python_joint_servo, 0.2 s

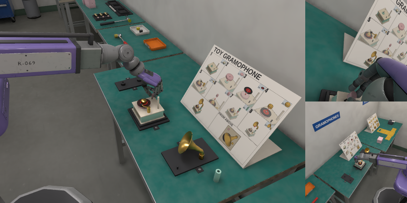R joints -7 77 57 -26 -47 46, 676 30 87, 0 0 -100, 90 -43 0, 8, tips 15 37 121, 24 61 122, 6 59 122, -8 29 68, -17 31 61. Torso joints 712. Base. Camera 334 -717 692, 33 71 -62, 91 -42 -1
arm.servo_j([-0.123, 1.339, 0.057, -0.457, -0.826, 0.795])
arm.gripper.move(0.008)
arm.move_thumb(0.015, 0.037, 0.121)
arm.move_index(0.024, 0.061, 0.122)
arm.move_middle(0.006, 0.059, 0.122)
arm.move_ring(-0.008, 0.029, 0.068)
arm.move_little(-0.017, 0.031, 0.061)
torso.move(0.712)
base.move(0.000, 0.000, 0.000)

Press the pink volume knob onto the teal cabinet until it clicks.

arm.servo_j([-0.125, 1.331, 0.053, -0.456, -0.811, 0.806])
arm.gripper.move(0.000)
arm.move_thumb(0.016, 0.039, 0.121)
arm.move_index(0.024, 0.060, 0.122)
arm.move_middle(0.006, 0.056, 0.121)
arm.move_ring(-0.008, 0.030, 0.068)
arm.move_little(-0.016, 0.031, 0.062)
